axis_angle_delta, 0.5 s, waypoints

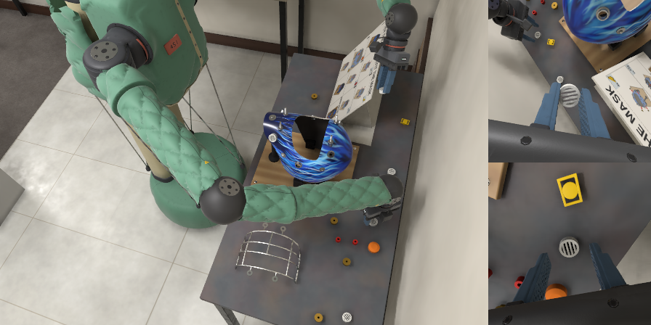R 923 -188 758, 0 0 -100, 72 70 0, 50. L 814 120 1035, 6 -50 -86, -67 62 -41, 24. Base. Camera 881 -822 2044, -30 44 -85, 90 43 -10

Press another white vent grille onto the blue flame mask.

right position: 0.0 0.0 0.0
left position: -13.0 -2.3 0.8; rotation: -0.18 -0.50 -0.85 32.5; gripper: 0.0
base: 0.0 0.0 0.0
